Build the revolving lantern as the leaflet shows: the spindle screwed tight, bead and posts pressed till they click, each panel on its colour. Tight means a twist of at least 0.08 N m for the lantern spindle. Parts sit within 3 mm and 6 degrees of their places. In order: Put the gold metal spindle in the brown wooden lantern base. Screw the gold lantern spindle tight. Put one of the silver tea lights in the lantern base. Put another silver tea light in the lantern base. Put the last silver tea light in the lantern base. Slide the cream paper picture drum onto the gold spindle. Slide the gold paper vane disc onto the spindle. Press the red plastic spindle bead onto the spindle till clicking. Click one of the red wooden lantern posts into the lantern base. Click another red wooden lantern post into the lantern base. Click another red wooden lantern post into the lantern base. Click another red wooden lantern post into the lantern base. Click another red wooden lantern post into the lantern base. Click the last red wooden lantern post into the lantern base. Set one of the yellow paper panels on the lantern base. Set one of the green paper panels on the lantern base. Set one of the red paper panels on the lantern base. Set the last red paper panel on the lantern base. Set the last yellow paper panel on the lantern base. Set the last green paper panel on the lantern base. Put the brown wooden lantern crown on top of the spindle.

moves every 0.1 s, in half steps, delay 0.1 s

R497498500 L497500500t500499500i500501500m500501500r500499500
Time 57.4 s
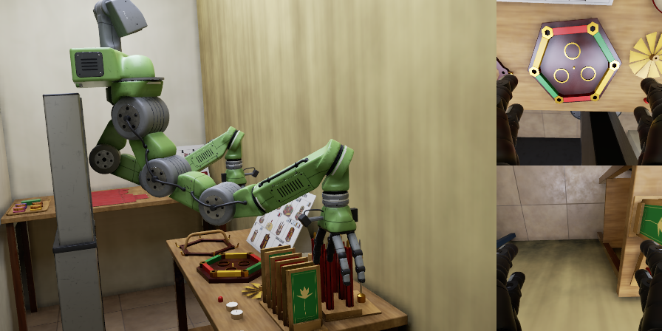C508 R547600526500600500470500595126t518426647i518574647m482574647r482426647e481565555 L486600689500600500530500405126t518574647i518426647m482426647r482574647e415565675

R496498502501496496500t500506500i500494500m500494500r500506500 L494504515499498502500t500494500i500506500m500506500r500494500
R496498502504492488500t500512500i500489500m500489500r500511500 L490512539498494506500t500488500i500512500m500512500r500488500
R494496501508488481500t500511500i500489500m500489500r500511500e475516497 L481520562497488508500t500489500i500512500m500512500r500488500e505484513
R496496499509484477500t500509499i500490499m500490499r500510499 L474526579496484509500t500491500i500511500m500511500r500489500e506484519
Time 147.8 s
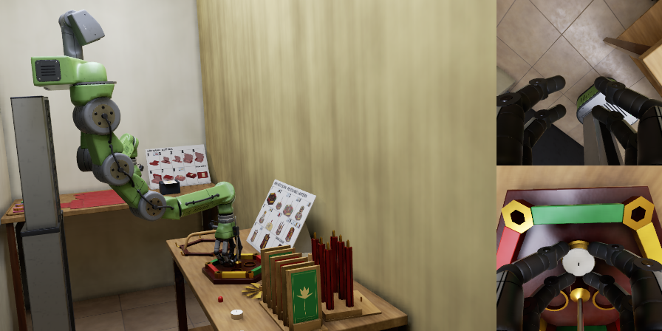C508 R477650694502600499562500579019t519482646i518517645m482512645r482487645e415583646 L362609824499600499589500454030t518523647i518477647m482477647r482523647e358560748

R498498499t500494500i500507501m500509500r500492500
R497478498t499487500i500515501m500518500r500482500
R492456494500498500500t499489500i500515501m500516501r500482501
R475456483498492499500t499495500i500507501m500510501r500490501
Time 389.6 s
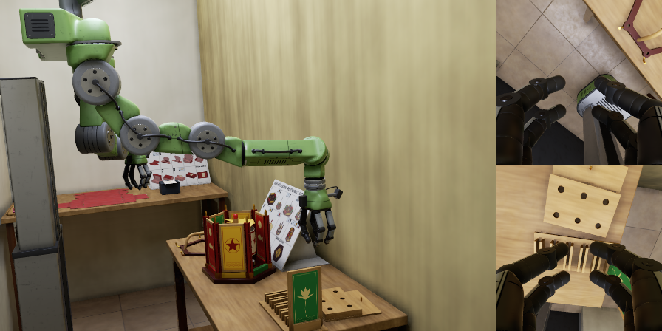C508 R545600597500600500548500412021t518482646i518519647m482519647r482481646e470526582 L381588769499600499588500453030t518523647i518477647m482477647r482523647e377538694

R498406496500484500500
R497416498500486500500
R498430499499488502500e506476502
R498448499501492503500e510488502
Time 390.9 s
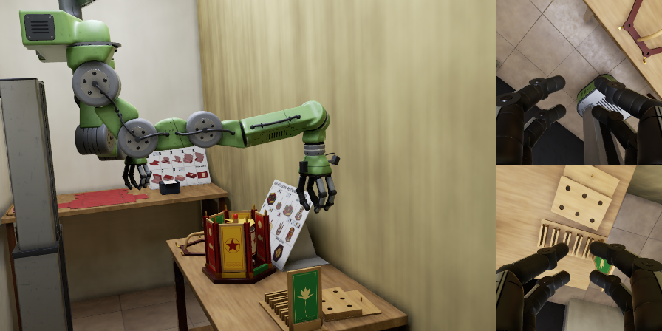C508 R546581593500600500556500417021t518482646i518519647m482519647r482481646e470521581 L381588769499600499588500453030t518523647i518477647m482477647r482523647e377538694

R501550432500514500500
R500554427501516498500
R501554425501516498500
R502554423500516500500
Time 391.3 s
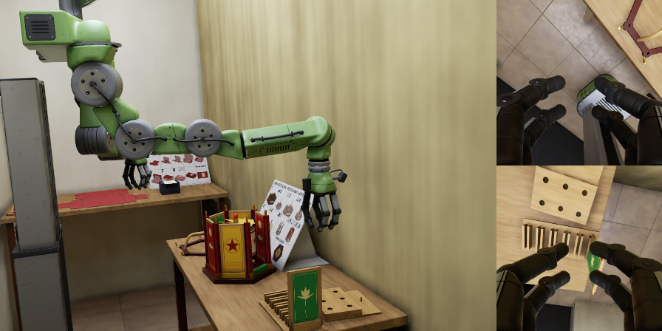C508 R547593579499600500546501411021t518482646i518519647m482519647r482481646e470526574 L381588769499600499588500453030t518523647i518477647m482477647r482523647e377538694

R504552425498518499500
R503550429498516499500
R501548440499514497500
R501538460499510497500
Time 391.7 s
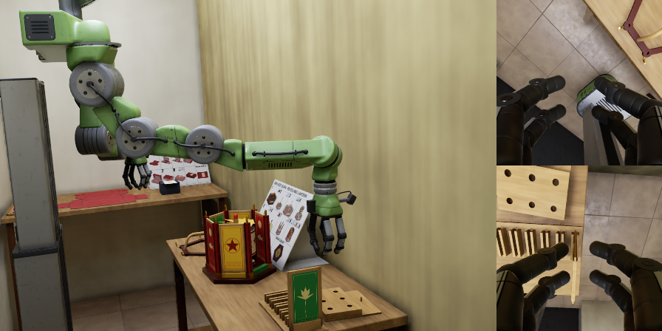C508 R548604564499600500535500406021t518482646i518519647m482519647r482481646e472529567 L381588769499600499588500453030t518523647i518477647m482477647r482523647e377538694

R500528478
R500516490
R498510496
R498502499500502500500
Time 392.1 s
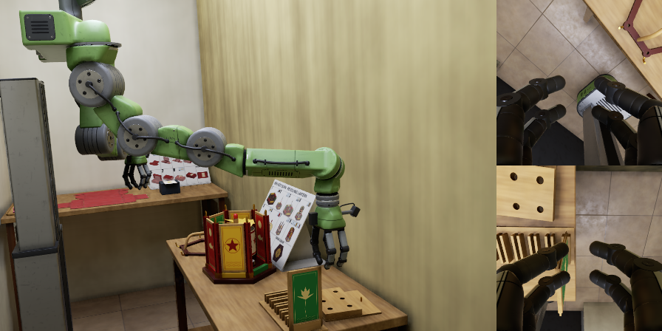C508 R548609561500600500533500406021t518482646i518519647m482519647r482481646e473530566 L381587769499600499588500453030t518523647i518477647m482477647r482523647e377538694

hold
hold
R496500499
hold
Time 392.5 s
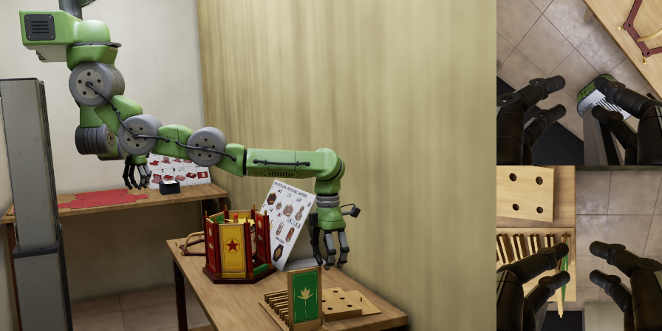C508 R548609561500600500533500405021t518482646i518519647m482519647r482481646e473530566 L381588769499600499588500453030t518523647i518477647m482477647r482523647e377538694

R494498498
R477496491
R457494485
R450496485
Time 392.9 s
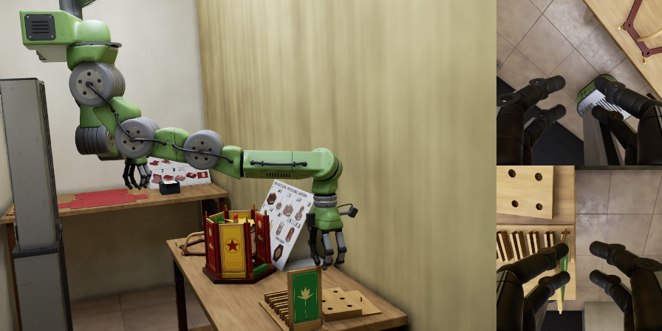C508 R544609560500600500532500405021t518482646i518519647m482519647r482481646e467534565 L381588769499600499588500453030t518523647i518477647m482477647r482523647e377538694

R454498485
R472500491
hold
hold
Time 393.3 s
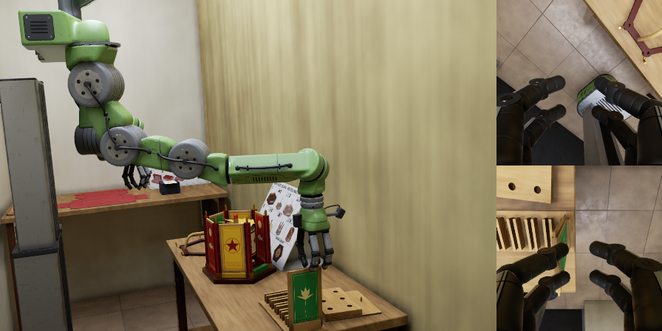C508 R538608558500600500533500405021t518482646i518519647m482519647r482481646e462537565 L380587769500600499588500453030t518523647i518477647m482477647r482523647e377538694

hold
hold
hold
R494498498
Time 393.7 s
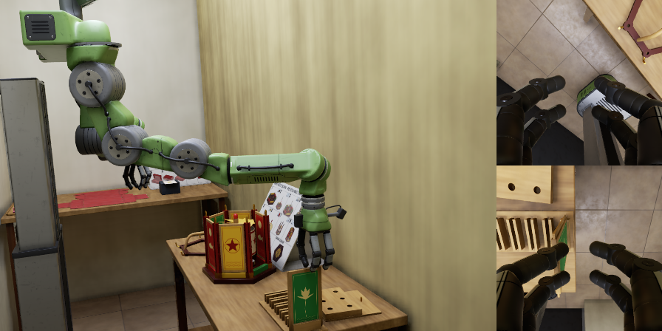C508 R538609558500600500533500405021t518482646i518519647m482519647r482481646e462537565 L381588769499600499588500453030t518523647i518477647m482477647r482523647e377538694

hold
hold
hold
R490484498
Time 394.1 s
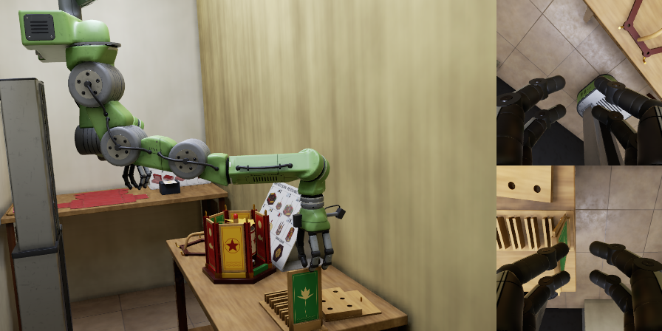C508 R538609558500600500533500405021t518482646i518519647m482519647r482481646e462537565 L381588769499600499588500453030t518523647i518477647m482477647r482523647e377538694

R479466495500502500500
R470448491501504498500
R462434488500506500500
R459426486500506500500
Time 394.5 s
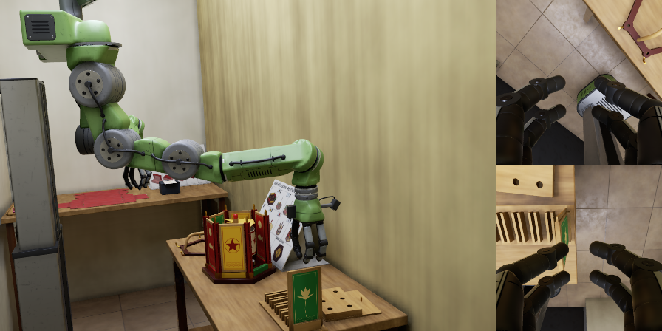C508 R532598556501600500530500405021t518482646i518519647m482519647r482481646e455537565 L381587769499600499588500453030t518523647i518477647m482477647r482523647e377538694

R457426485501506503500
R461432485501506503500
R467438487501506503500
R472450491
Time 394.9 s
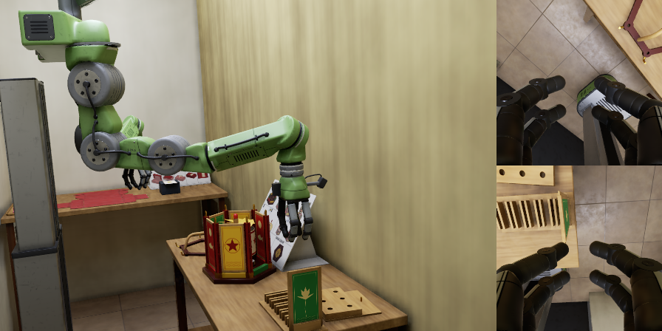C508 R524584553501600500526500403021t518482646i518519647m482519647r482481646e448533564 L381588769499600499588500453030t518523647i518477647m482477647r482523647e377538694

R477464491499502502500
R485480494
hold
hold
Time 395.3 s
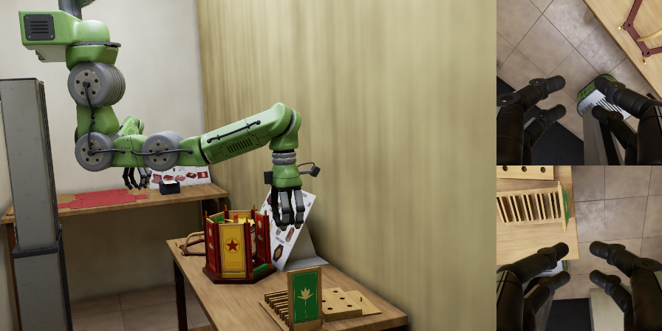C508 R521579552501600500525500403021t518482646i518519647m482519647r482481646e446531564 L381588769499600499588500453030t518523647i518477647m482477647r482523647e377538694

hold
hold
hold
hold
hold
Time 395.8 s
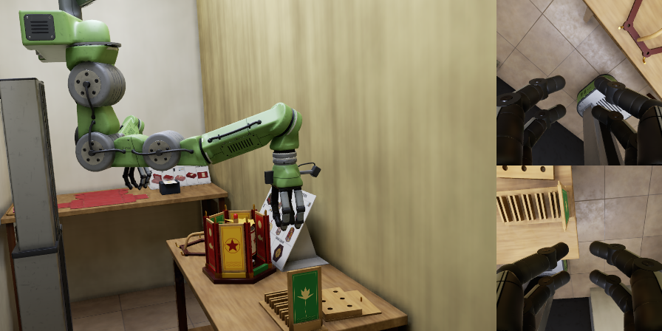C508 R521579552500600500525500403021t518482646i518519647m482519647r482481646e446531564 L381588769499600499588500453030t518523647i518477647m482477647r482523647e377538694

R507516507500502500500
R517536514500504500500
R525552520500504500500
R529560525501506498500
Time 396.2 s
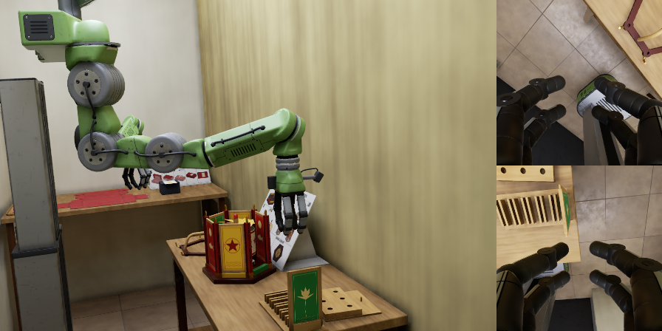C508 R525586555499600500523500403021t518482646i518519647m482519647r482481646e449533565 L381588769499600499588500453030t518523647i518477647m482477647r482523647e377538694

R531568529501508498500
R530572533501506498500
R528570529501506498500
R524562522499506497500
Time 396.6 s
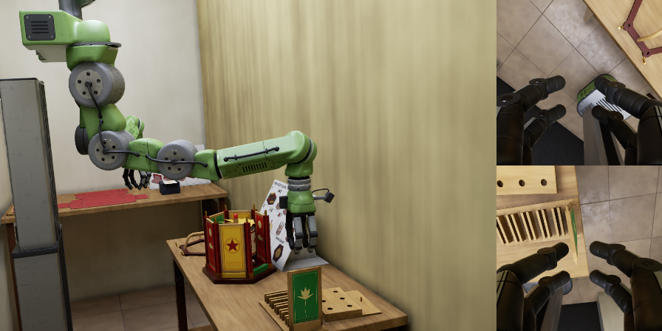C508 R531601562498600500518500402021t518482646i518519647m482519647r482481646e455538567 L381588769499600499588500453030t518523647i518477647m482477647r482523647e377538694

R518548513
R510536507
R502522501
R498510499
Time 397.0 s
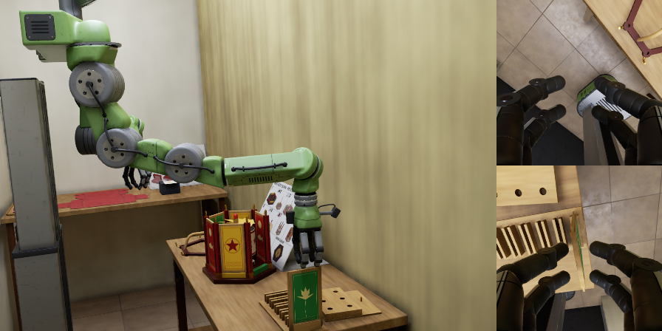C508 R534609564499600500516500401021t518482646i518519647m482519647r482481646e458540568 L381588769499600499588500453030t518523647i518477647m482477647r482523647e377538694

R498502499
hold
hold
hold
R520494502
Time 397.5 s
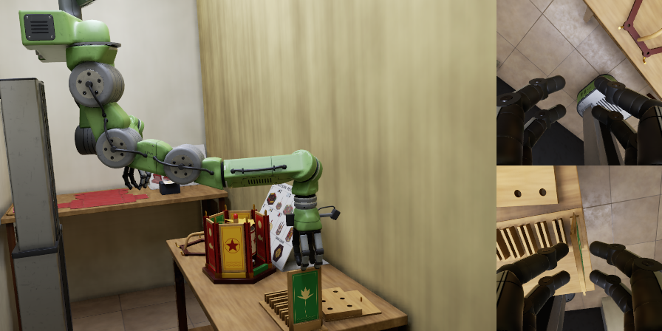C508 R534610564500600500516500401021t518482646i518519647m482519647r482481646e457541568 L381588769499600499588500453030t518523647i518477647m482477647r482523647e377538694

R541490507
R559492509
R564498510
R558498508
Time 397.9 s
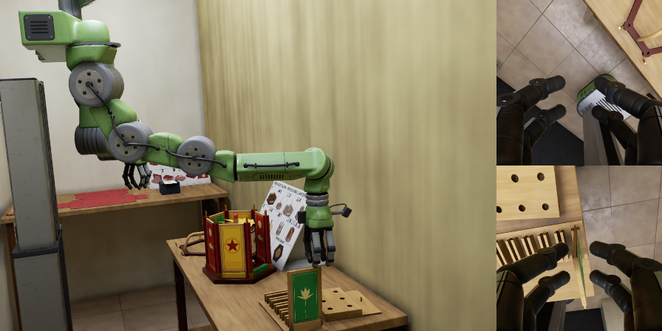C508 R546609566499600500516500401021t518482646i518519647m482519647r482481646e470533568 L381588769499600499588500453030t518523647i518477647m482477647r482523647e377538694

R543500508
R523498506e533462501
Re512480501
hold
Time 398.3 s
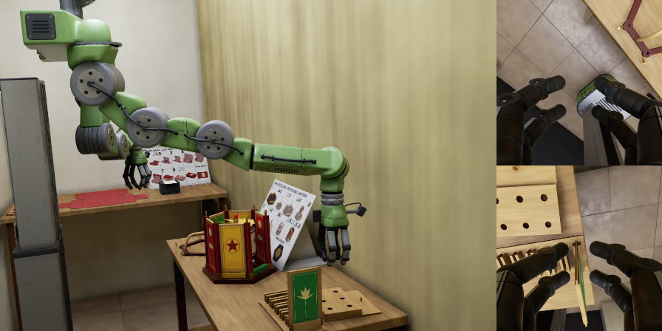C508 R552609568499600500516500401021t518482646i518519647m482519647r482481646e478525569 L381587769499600499588500453030t518523647i518477647m482477647r482523647e377538693

hold
hold
hold
R480486494500502500500
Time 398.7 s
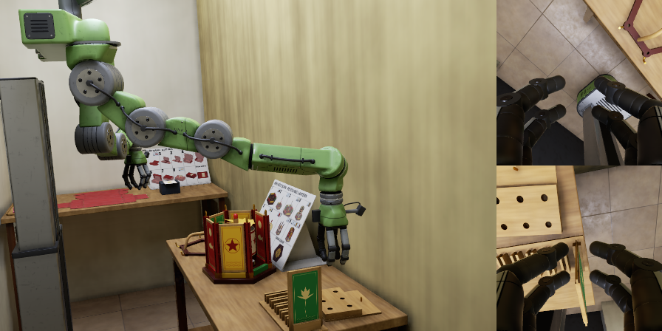C508 R552609568500600500516500401021t518482646i518519647m482519647r482481646e477526569 L381588769499600499588500453030t518523647i518477647m482477647r482523647e377538694

R455472488
R428460484500504500500
R415448482502504501500
R409440483502506501500
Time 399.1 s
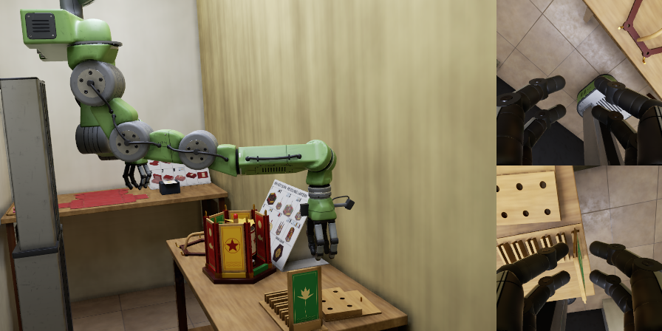C508 R539601565501600500514500401021t518482646i518519647m482519647r482481646e461533568 L381587769499600499588500453030t518523647i518477647m482477647r482523647e377538693

R412438483501506503500
R415442482499504504500
R417446484499504504500
R420450486501506503500
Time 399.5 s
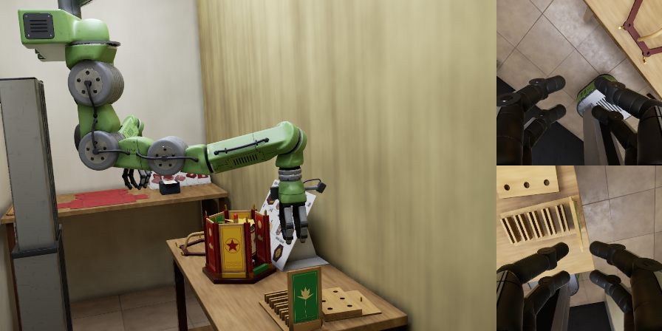C508 R521588561501600500510500401021t518482646i518519647m482519647r482481646e444535567 L381588769499600499588500453030t518523647i518477647m482477647r482523647e377538694

R426454488
R436462490499504504500
R451472493
R473486496
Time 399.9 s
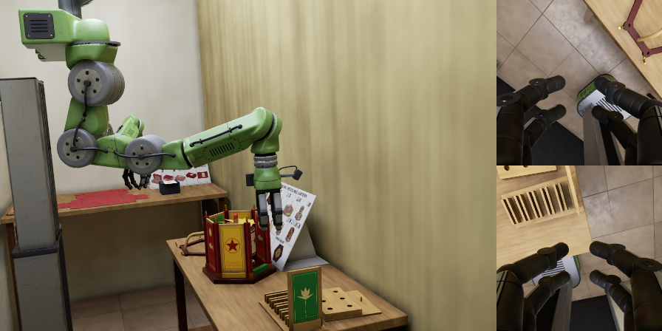C508 R508580559501600500507500400021t518482646i518519647m482519647r482481646e432533567 L380588769499600499588500453030t518523647i518477647m482477647r482523647e377538694

R491496499
hold
hold
R514512490502498501500
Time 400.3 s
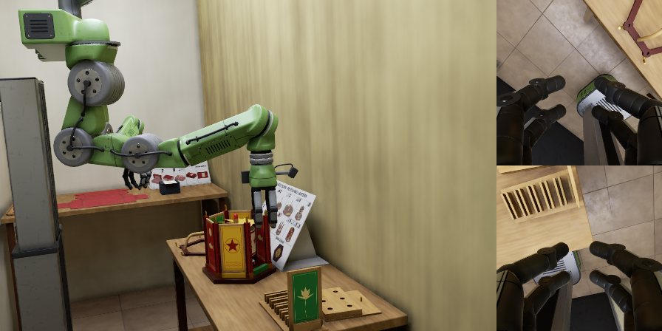C508 R507580559500600500507500400021t518482646i518519647m482519647r482481646e432532567 L381588769499600499588500453030t518523647i518477647m482477647r482523647e377538694

R531526480500494500500
R547540471500490500500
R557548464501488498500
R565552462501488498500
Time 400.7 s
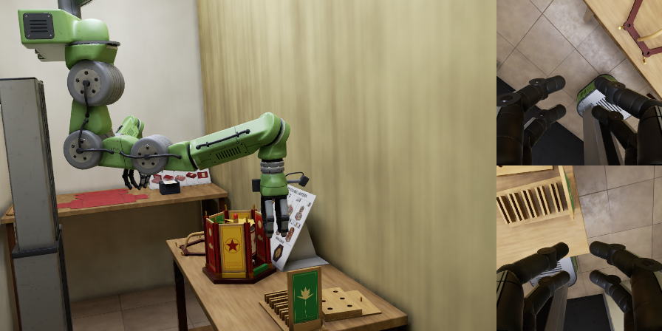C508 R517587554499600500514501401021t518482646i518519647m482519647r482481646e442534565 L381588769500600499588500453030t518523647i518477647m482477647r482523647e377538694

R568556462499488497500
R567554459499488497500
R564552457499486497500
R562548460499488494500
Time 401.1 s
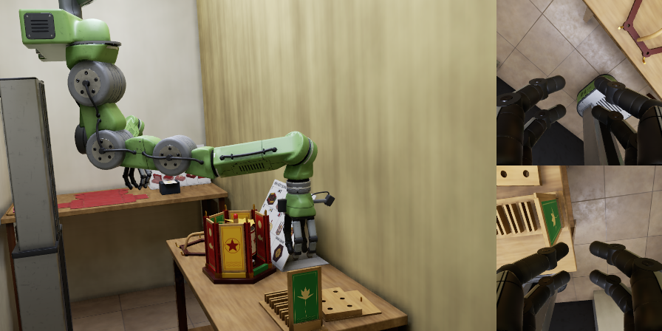C508 R531599546498600500523501403021t518482646i518519647m482519647r482481646e457533560 L381588769499600499588500453030t518523647i518477647m482477647r482523647e377538694

R556544465499490494500
R538538477499492497500
R518530488
R506520495
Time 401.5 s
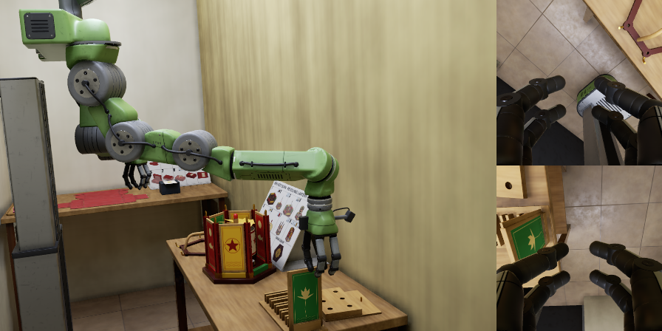C508 R540608541498600500528501404021t518482646i518519647m482519647r482481646e467531557 L381587769499600499588500453030t518523647i518477647m482477647r482523647e377538694

R501508498
hold
hold
hold
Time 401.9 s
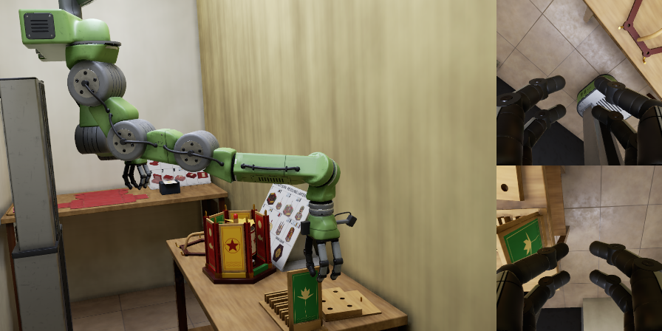C508 R541609541499600500528500404021t518482646i518519647m482519647r482481646e467531557 L381587769499600499588500453030t518523647i518477647m482477647r482523647e377538694

hold
R496496519
R492492543
R486488563501502498500
R479484576
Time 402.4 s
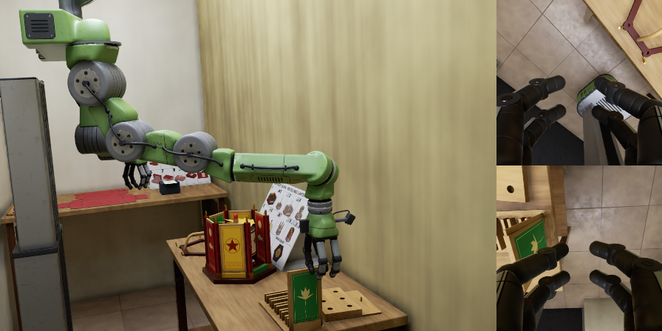C508 R540608547500600500528500404021t518482646i518519647m482519647r482481646e464534561 L381587769499600499588500453030t518523647i518477647m482477647r482523647e377538694

R475484585500502500500
R473488588499504502500
R475496582
R478504570502502501500
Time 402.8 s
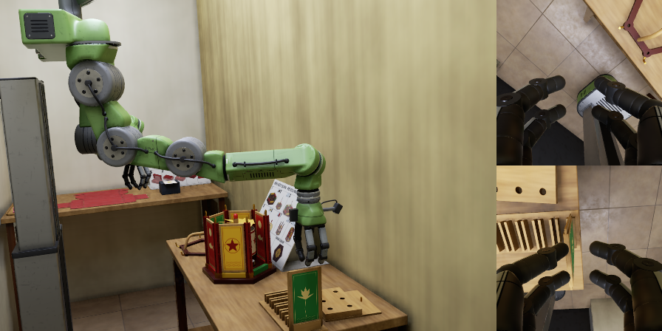C508 R535605566500600499526499403021t518482646i518519647m482519647r482481646e457537569 L381588769499600499588500453030t518523647i518477647m482477647r482523647e377538693

R485512546
R490518525502502501500
R495516511
R498508503
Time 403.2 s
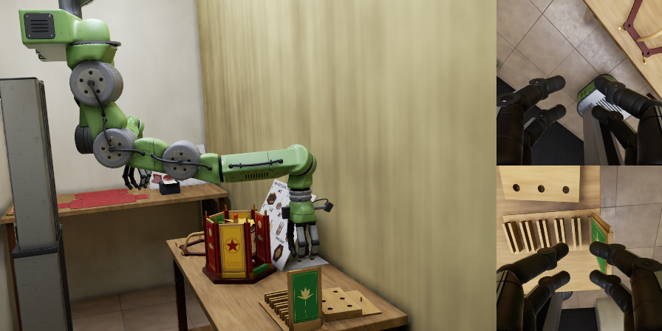C508 R532608575499600500525500403021t518482646i518519647m482519647r482481646e455539572 L381588769499600499588500453030t518523647i518477647m482477647r482523647e377538694

R498502499
hold
hold
R500488486500498500500
R502478472500494500500
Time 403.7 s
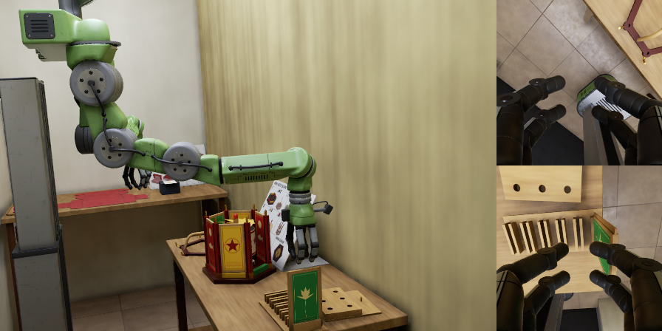C508 R532609575500600500525500403021t518482646i518519647m482519647r482481646e455539572 L381588769499600499588500453030t518523647i518477647m482477647r482523647e377538694

R505480457500492500500
R507494451500492500500
R506508463
R502518480500498500500
